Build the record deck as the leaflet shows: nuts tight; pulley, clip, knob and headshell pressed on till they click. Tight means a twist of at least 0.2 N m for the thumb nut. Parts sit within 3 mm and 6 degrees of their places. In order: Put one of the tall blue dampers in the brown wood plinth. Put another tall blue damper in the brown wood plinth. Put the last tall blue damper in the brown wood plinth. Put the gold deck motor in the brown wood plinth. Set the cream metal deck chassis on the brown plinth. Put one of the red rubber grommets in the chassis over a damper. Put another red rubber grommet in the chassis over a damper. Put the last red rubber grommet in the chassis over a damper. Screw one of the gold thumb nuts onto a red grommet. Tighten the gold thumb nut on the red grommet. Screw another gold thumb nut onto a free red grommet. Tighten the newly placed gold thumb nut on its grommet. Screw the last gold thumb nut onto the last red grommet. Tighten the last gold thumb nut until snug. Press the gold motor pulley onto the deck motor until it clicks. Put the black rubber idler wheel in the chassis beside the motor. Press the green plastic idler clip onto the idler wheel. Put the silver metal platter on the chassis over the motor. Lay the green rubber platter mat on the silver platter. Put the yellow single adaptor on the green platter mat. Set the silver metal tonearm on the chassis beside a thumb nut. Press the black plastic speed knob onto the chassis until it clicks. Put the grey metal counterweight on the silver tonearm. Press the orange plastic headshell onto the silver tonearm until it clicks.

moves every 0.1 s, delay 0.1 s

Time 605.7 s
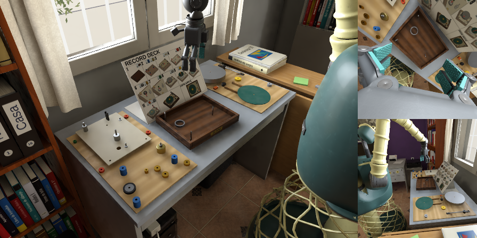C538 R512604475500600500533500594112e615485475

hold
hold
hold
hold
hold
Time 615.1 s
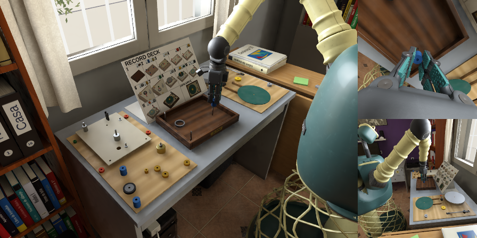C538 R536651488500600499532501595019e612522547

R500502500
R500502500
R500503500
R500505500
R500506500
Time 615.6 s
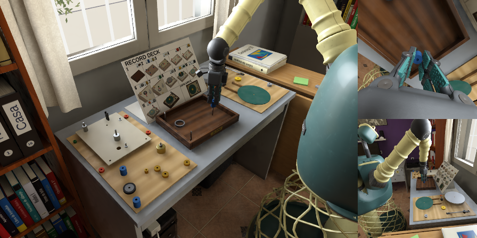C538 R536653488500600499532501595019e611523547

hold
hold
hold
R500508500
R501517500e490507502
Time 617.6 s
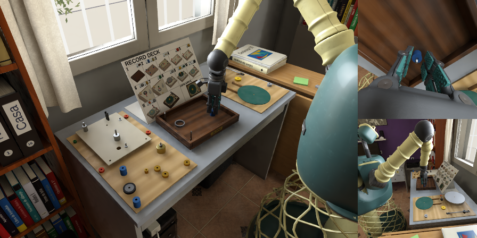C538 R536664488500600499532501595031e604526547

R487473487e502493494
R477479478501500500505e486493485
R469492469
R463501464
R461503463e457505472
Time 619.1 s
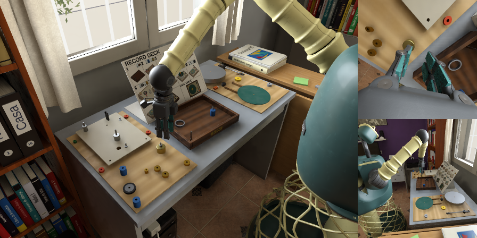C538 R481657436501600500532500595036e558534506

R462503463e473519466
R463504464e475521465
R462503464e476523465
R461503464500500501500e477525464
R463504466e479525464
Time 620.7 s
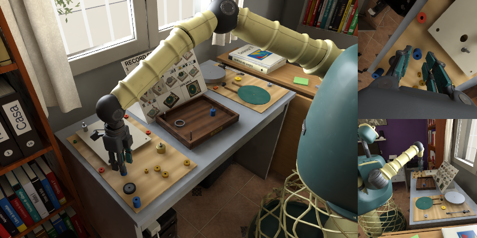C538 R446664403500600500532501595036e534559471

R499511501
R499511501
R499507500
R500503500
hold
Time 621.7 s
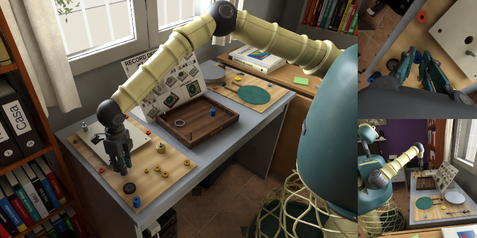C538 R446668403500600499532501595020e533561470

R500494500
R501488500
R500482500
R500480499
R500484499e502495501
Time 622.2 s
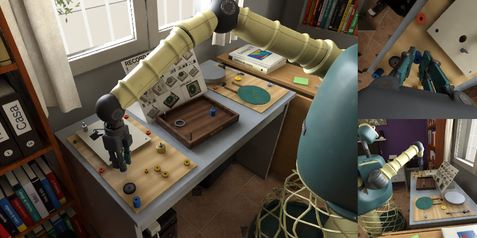C538 R446661403500600499532501595019e535557470

R500489500e501498502
R500495500
hold
hold
R500500500
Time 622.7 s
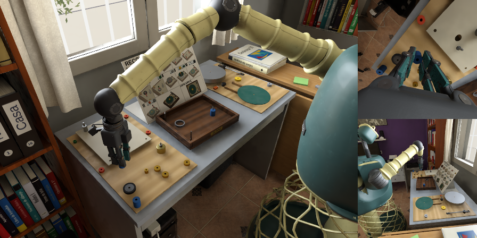C538 R446658403500600499532501595019e535556471

R501499501
R508498505
R518497511501500500500
R531494520
R540491526e520471532
R545491528500500499500e522471534
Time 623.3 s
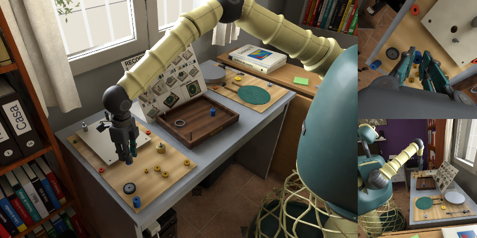C538 R454657408499600501532500595019e539549476

R545493529501500498500e524472531
R544493528e525474529
R544494528501500499500e526476528
R545493529501500499500e528476528
R546491529e530477528
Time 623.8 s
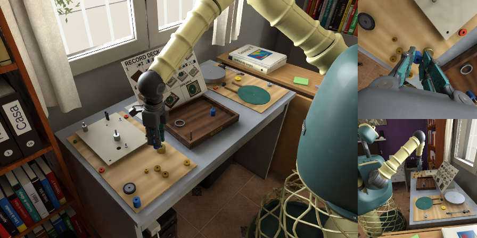C538 R478653424499600501532499595019e553533493

R546490528501500499500e531478527
R545491527e531479525
R542493526501500499500e530482523
R538496523e526486520
R524503515501500498500e514494511
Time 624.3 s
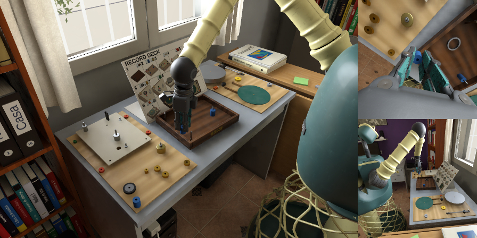C538 R505649440499600503532498595019e573519510

R510509507e501501503
R502509502e497503500
Re498501500
hold
hold
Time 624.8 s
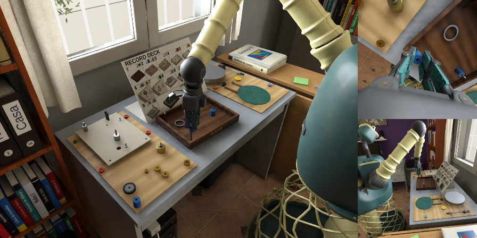C538 R510651443501600503532496595019e574520511

hold
hold
R500501500
R499503501501500501500
R499504501
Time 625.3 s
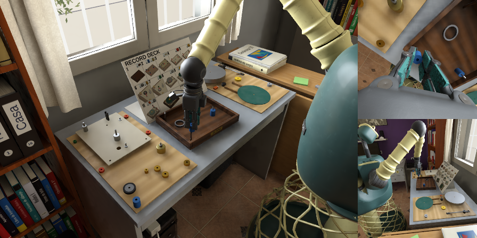C538 R509652444500600504532496595019e573520510

R499504500
R499505500
R500505500
R500503499
hold
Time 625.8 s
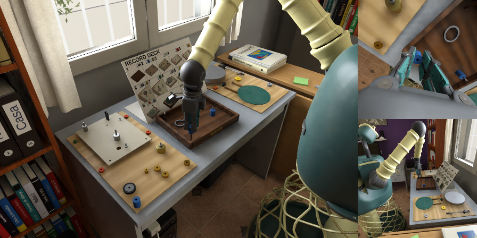C538 R509654444500600504532496595019e572520509

R500500500
hold
R500501500
R501506499
R501513499e493507499
R501517499
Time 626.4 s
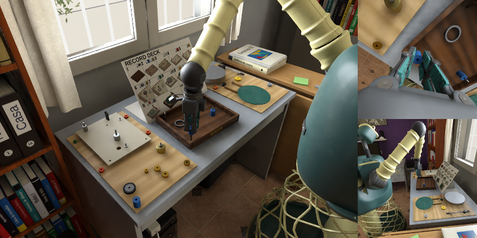C538 R509656444500600504532496595019e571521509

R501519500
R501515500
R501510500
hold
hold
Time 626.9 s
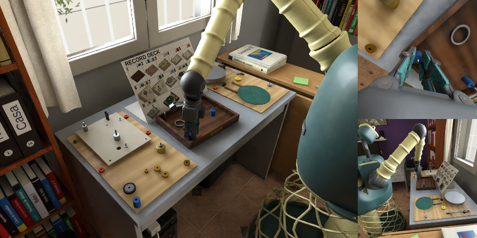C538 R509664444500600504532496595019e567524507

hold
R501500500500500499515
R501500500500500499512
hold
hold
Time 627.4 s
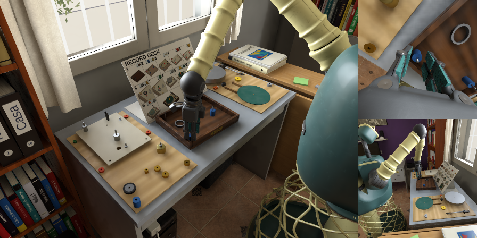C538 R509664444501600504532496595031e567524507

R500495499
R500486500
R496479494e507494503
R489477482e500496495
R481485470499500500504e490501483
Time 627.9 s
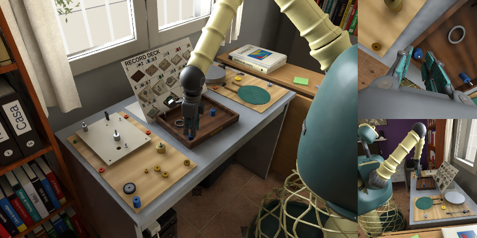C538 R508657442500600504532496595031e569522508

R474495461e479508473
R471502456e473513468
R471504455e473514466
R471503455499500501500e475515467
R471503457e477516468
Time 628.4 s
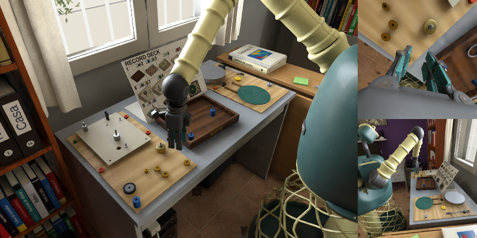C538 R492656417501600503532497595035e555529490

R472503458e479517468
R472503456499500501500
R472503456498500501500
R472503456e481521466
R472503456e482523466
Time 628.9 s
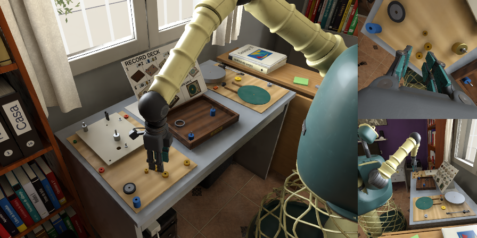C538 R476657393501600501532498595035e544539470

R474503457e484522465
R476504459499500501500e486523466
R476506461
R481510471499500501500
R490513485
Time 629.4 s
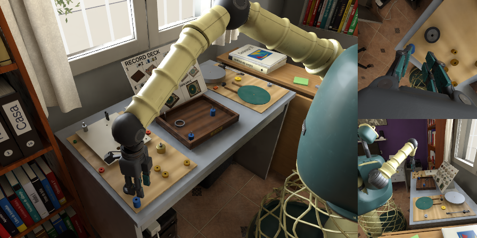C538 R464660372501600501532499595035e537550455

R497511496
R500506500
hold
hold
R500500500
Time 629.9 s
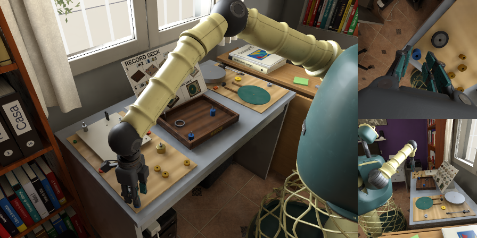C538 R462664370500600500532500595035e536554450

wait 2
R500505500
R499510499
R499510499
R500507500
R500503500
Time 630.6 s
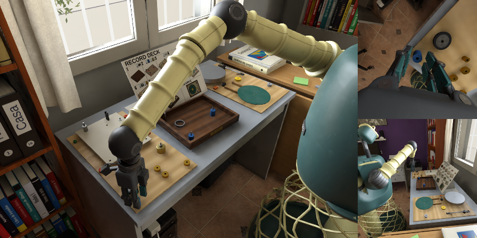C538 R462667370500600500532500595035e535556449

hold
hold
R500499500500500500465
hold
hold
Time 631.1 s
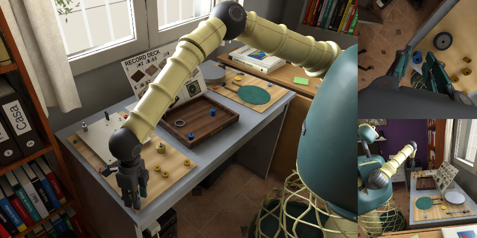C538 R462668370500600500532500595034e535557449

hold
hold
R500495500e499501504
R500488500e501497505
R499482501
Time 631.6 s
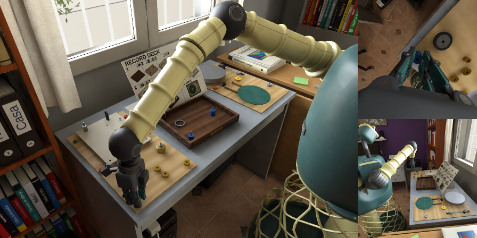C538 R462667369500600500532500595019e535557450

R500479499
R501483499
R501489500
hold
R500498500
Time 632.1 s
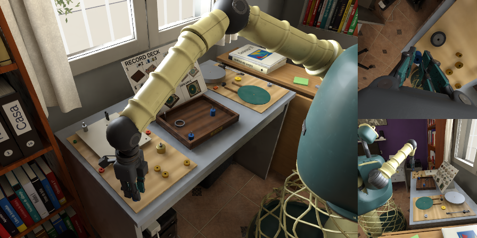C538 R462658369500600500532500595019e537552451

hold
hold
R501499510
R503498521
R507496535e505488531
R510495545e507486540
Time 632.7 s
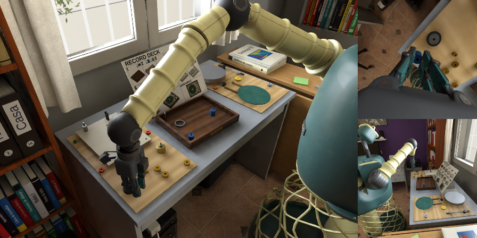C538 R463657374500600500532500595019e538550454

R509495549e509486542
R509496550e511487540
R509495550e513487539
R510494551e514487539
R510493552e515488540
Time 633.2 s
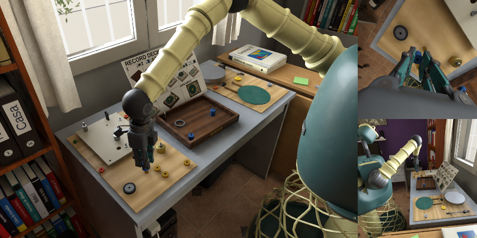C538 R468655403499600500532501595019e545540481

R509494553e516491540
R509495553e518492539
R509494553e519493538
R510494552e520493537
R510496551e520495536
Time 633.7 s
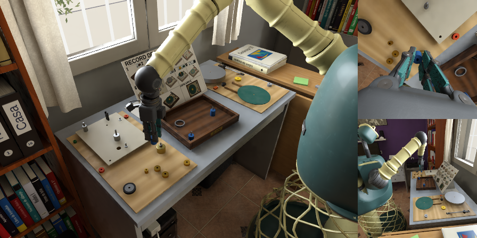C538 R473652430499600500532501595019e553536499

R509496551e520497535
R509496551e521498534
R510496550e522498533
R510495549e523499532
R509494547e522500530
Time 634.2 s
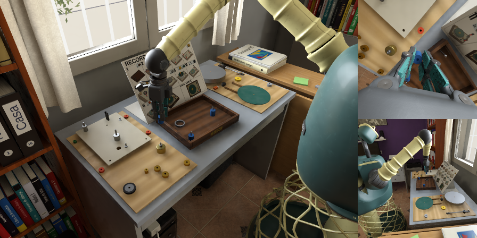C538 R479650461500600500532501595019e568535523

R507496543e520501526
R504503528
R501509511
R499508502
R500503500
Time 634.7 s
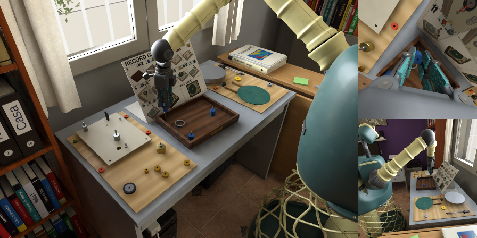C538 R482650477500600500532500595019e573536531

hold
R500500500
hold
hold
R500501500
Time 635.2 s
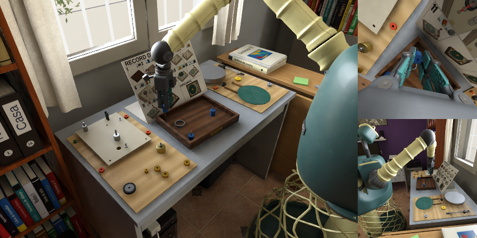C538 R481651477500600500532500595019e573536531

R499503501
R499505500
R500505500
R500505500
R500506500
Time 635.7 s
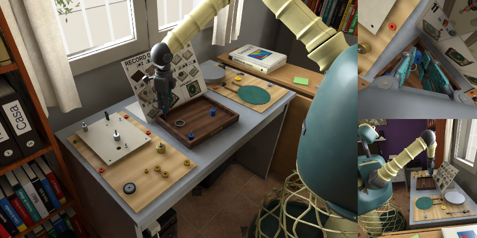C538 R481653478500600500532500595019e572537530

hold
hold
hold
hold
R499507500
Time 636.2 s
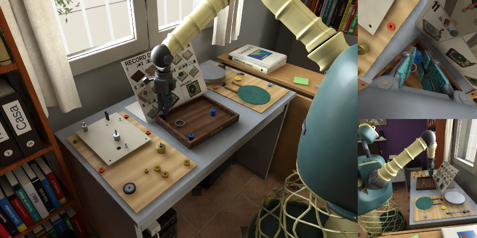C538 R481655478500600500532500595019e571537530

R499514500e494509502
R499519500
R499519500
R500515500
R500511500
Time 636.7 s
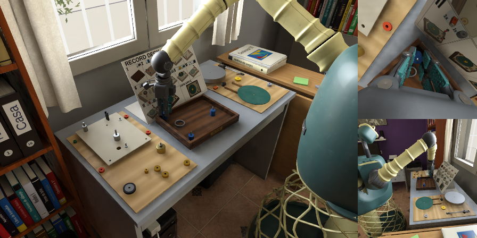C538 R481663478500600500532500595019e568541530

hold
hold
hold
R500500500500500500515
R500500500500500500512
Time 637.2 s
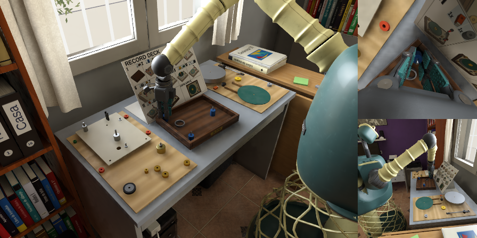C538 R481665478500600500532500595019e567542530

hold
hold
R500499499
R500491499
R500482498
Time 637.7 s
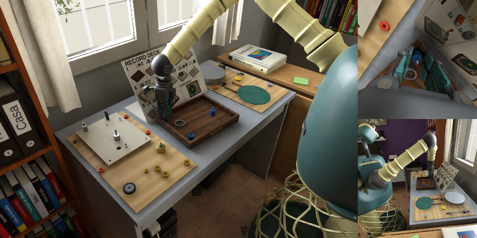C538 R481664478500600500532500595031e567542530

R500476488e504491496
R500477474500500500519e499490489
R498488461e490492479
R497499453e482496471
R497505450e479499468
